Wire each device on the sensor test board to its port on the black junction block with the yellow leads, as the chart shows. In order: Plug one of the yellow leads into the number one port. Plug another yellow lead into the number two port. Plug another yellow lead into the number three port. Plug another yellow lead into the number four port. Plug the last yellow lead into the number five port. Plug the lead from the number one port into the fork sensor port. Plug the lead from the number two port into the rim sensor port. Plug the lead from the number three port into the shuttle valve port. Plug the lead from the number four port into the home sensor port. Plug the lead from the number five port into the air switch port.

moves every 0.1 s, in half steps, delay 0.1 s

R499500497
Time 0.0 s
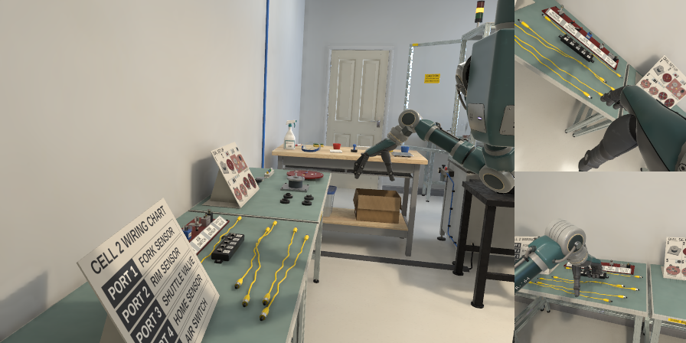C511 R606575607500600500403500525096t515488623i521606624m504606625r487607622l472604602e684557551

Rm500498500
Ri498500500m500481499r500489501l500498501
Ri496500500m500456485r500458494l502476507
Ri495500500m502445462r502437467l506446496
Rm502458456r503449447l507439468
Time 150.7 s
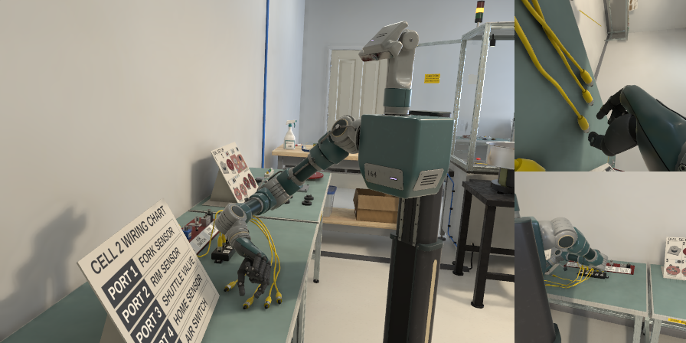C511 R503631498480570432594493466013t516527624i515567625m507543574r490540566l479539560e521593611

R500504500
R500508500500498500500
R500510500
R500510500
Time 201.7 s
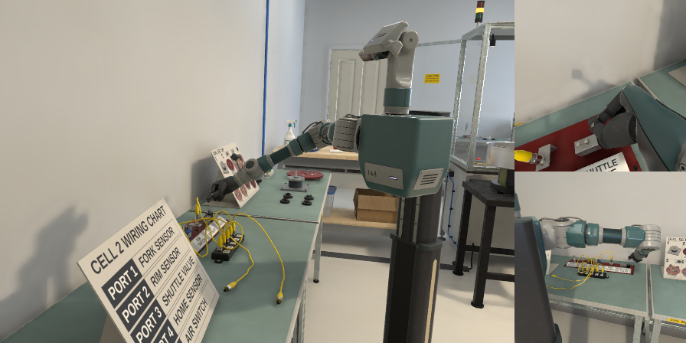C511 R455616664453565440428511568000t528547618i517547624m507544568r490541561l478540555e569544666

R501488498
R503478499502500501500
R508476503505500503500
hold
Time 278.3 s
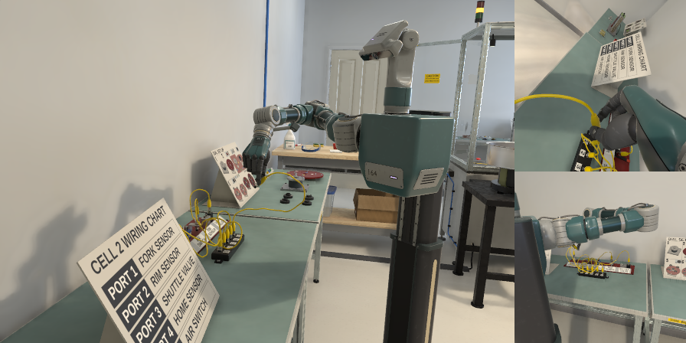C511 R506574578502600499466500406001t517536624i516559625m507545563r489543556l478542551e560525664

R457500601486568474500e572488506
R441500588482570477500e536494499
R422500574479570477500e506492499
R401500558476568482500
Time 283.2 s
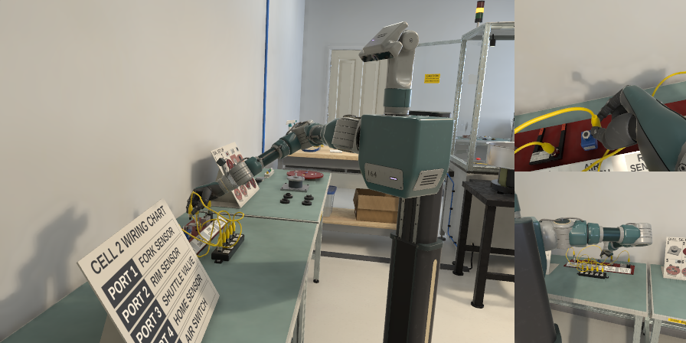C511 R446611608459571443419501558000t515537624i516559625m507545562r490543556l478542551e552545662

R488506471505498496500
R493508481e468486487
R496510488e476488489
R499510494e481488493
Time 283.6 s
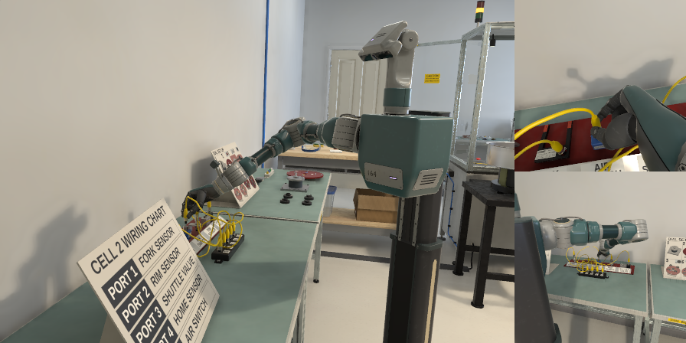C511 R443613602462574444418501557000t515537624i516559625m507545562r490543556l478542551e543542659

R501510498
R503508499
R503506499
R502506501
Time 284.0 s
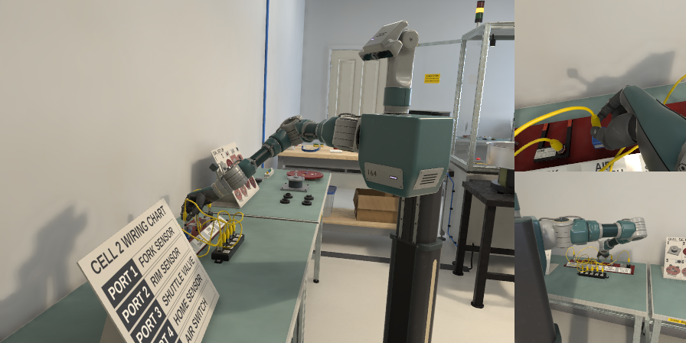C511 R443615602462574444418501557000t515537624i516559625m507545562r490543556l478542551e541541658

R502508501
hold
hold
hold
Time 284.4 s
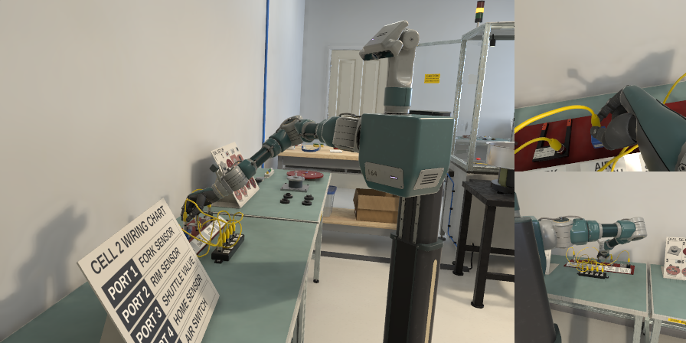C511 R443616602462574444418501557000t516537624i516559625m507545562r490543556l478542551e540541658

R502506497
R504510498
R504514498
R504518498e484490495
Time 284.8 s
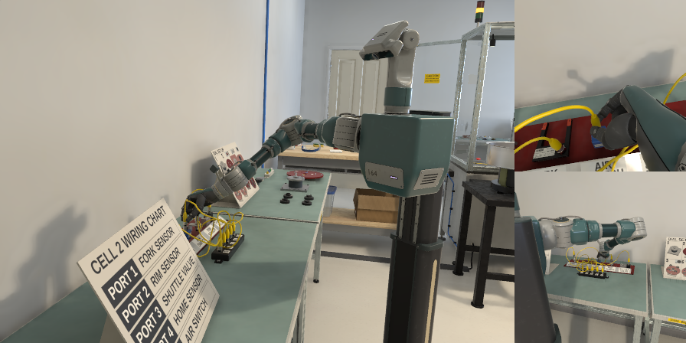C511 R443616602461574444418501557000t516537624i516560625m507545562r490543556l478542551e540541657

R504520498
R505524496
R504526498
R505522496
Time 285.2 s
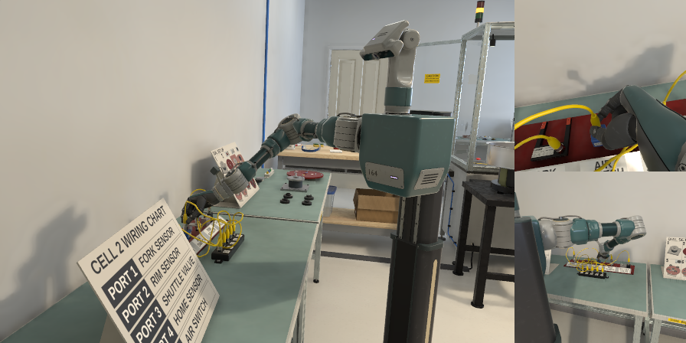C511 R443618602461573444418500558000t517537624i516560625m507545562r490543556l478542551e538540657

R504524498
R504522498
R502512497
R502506497
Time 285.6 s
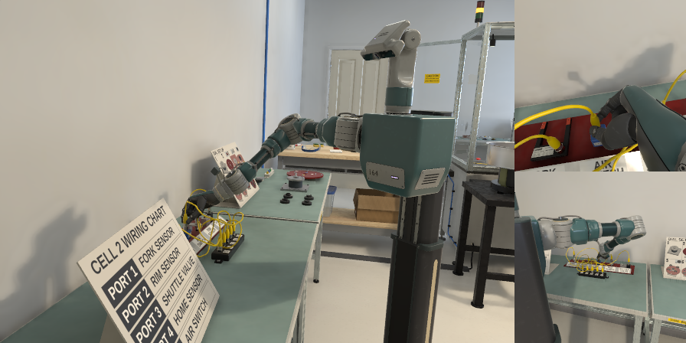C511 R443618602460573444418500557000t517537624i517560625m507545562r490543556l478542551e538540656

R502504497
hold
hold
hold
hold
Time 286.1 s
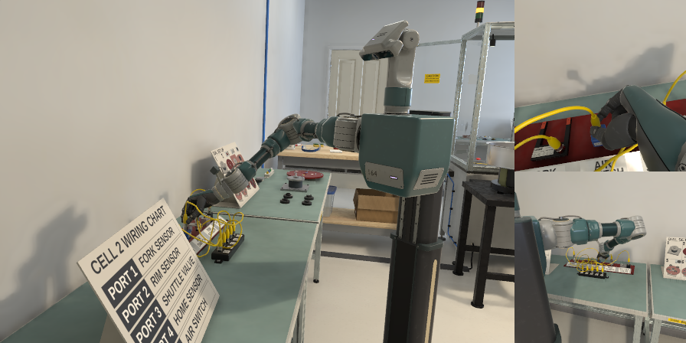C511 R443618602461573444418500558000t516537624i516559625m507545562r490543556l478542551e538540657

hold
R501506498e488494497
Rt504536482i507465481e489490495
R501502498t502523490i504477489m499499504r500499502l501498502
R501500498t499501498i500497498r500498506l502497504
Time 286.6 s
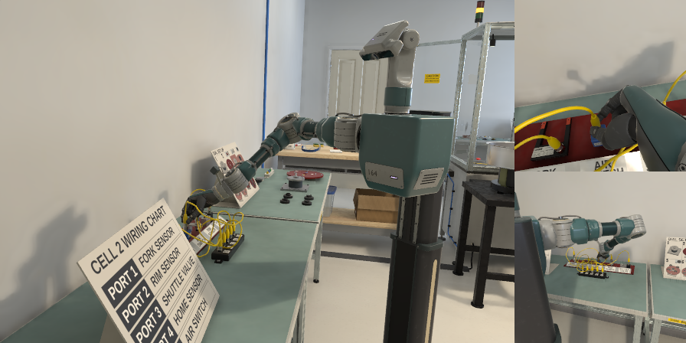C511 R443618602461574444418501558000t516537624i516559625m507545562r490543556l478542551e538538656

Rt499489500i499508500m499500507r500497509l501499506
R504500498t499488500i499510500m500500505l500499505
Rt499489501i499510501r500499505l500499504
R506494502t500496500i500504500m500500502l500500504
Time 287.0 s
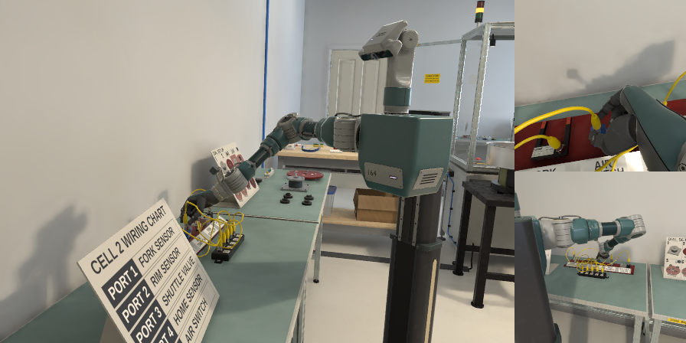C511 R443618602462574444418501557014t515527624i515567625m506544570r490540565l479540557e537538656

R510482511m500500502l500500504
R518466521i500498500m500500502l500500504
R526448531t500501500m500500502
R531428537504498498500m500500502
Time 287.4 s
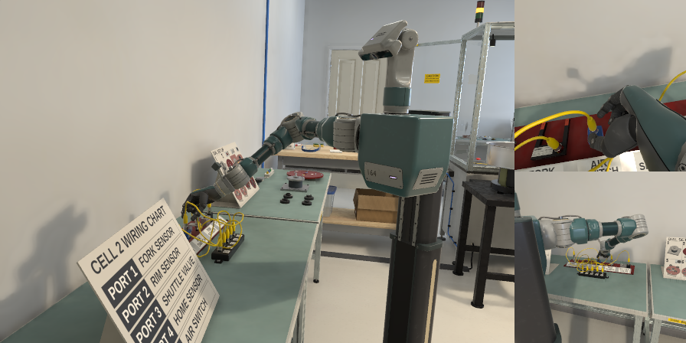C511 R444615604462574444418501557017t515525624i515569625m506544571r490540566l479539561e541538658

R531402537508494495500m500500502
R535382531510490495500m500500502l500500499
R541376529516486494500l500500498
R556388531516484494500
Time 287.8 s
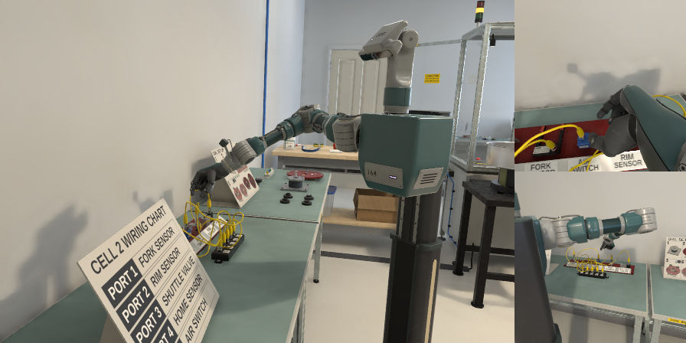C511 R452593613467578448416501554015t515525624i515568625m506543574r490540566l478539562e556529663

R582426543513488494500l501500498e589422498
R606466558508492495500e610428492
R618496568505496496500
R616510567504498498500
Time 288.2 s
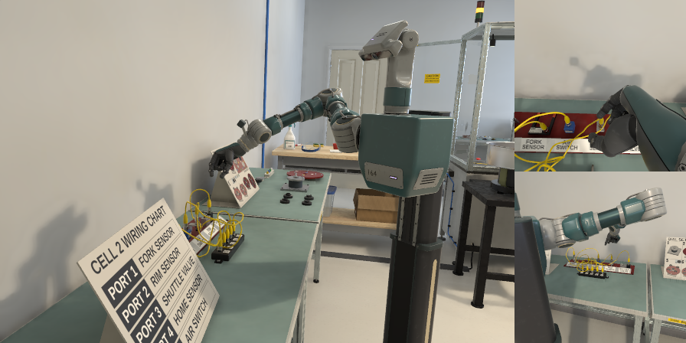C511 R470580624474584453412500547015t515525624i515568625m506543574r490540566l479539560e575513663

R604516557
R590516548501498498500
R575514543503498499500e477378436
R560512533504498498500e455398440
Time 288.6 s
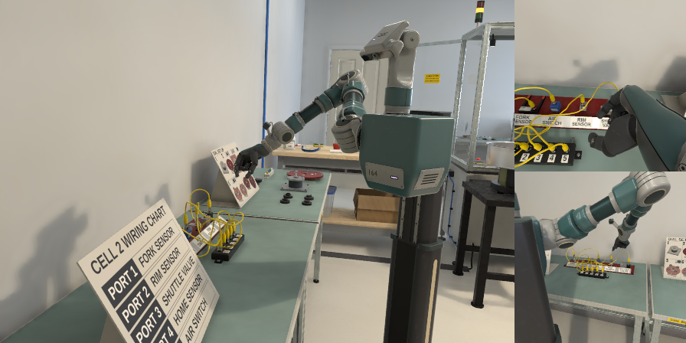C511 R492583636475585454411500547015t515525624i515568625m506543574r490540566l479539560e592497655

R549514524e435418446
R547512523501498498500e417430447
R548510526e424448456
R557510529503498499500e451474473
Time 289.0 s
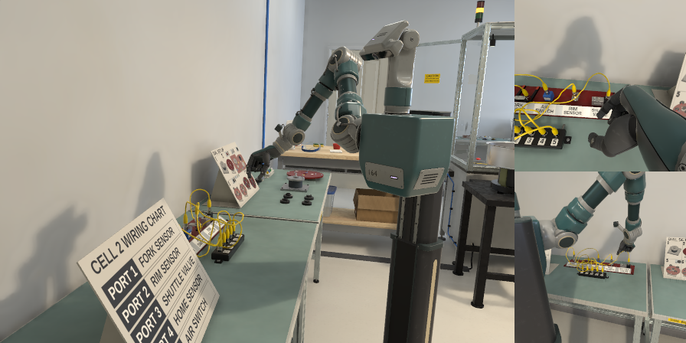C511 R503585643476586455411500546015t515525624i515568625m506543574r490540566l479539560e581477643

R572514539e468488487
R572514539501498498500e465496492
R559512530501498498500e460500496
R534508517e468502498
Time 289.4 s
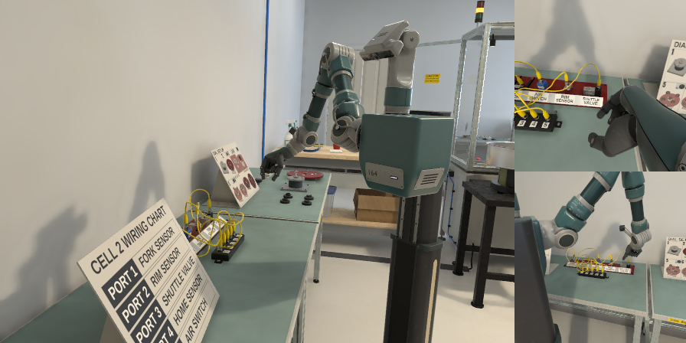C511 R517588651477587455411500545015t515525624i515568625m506543574r490540566l479539560e573473638

R513504506e482504503
hold
hold
hold
hold
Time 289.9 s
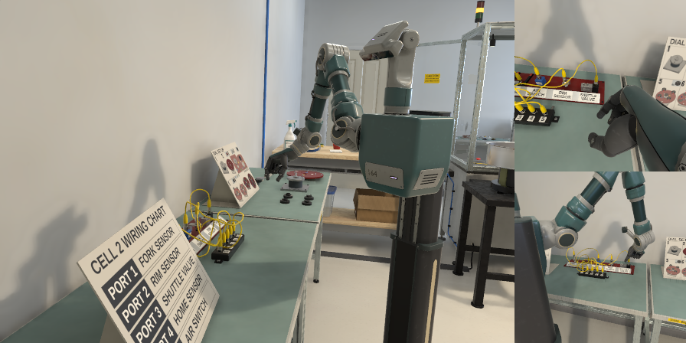C511 R520589653478587455410500544015t515525624i515568625m506543574r490540566l479539560e570473638

hold
R496498495
hold
hold
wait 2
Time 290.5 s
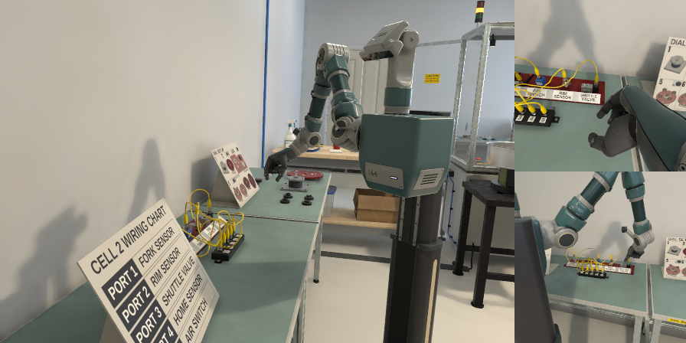C511 R519588652478587455410500544015t515525624i515568625m506543574r490540566l479539560e570473638

hold
hold
hold
hold
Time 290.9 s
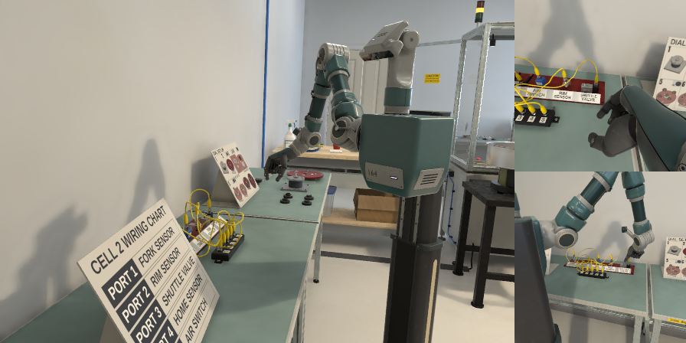C511 R519588652478587455410500544015t515525624i515568625m506543574r490540566l479539560e570473638

hold
hold
hold
hold
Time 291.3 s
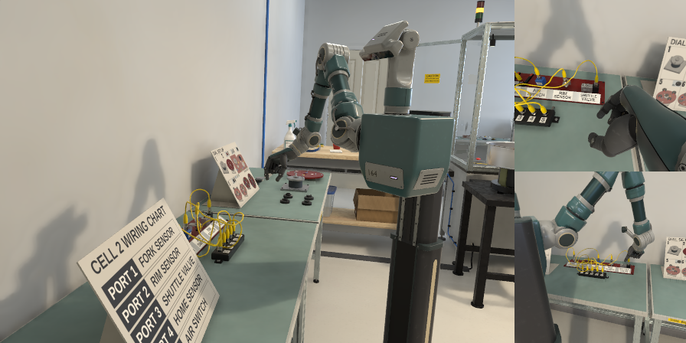C511 R519588652478587455410500544015t515525624i515568625m506543574r490540566l479539560e570473638

done
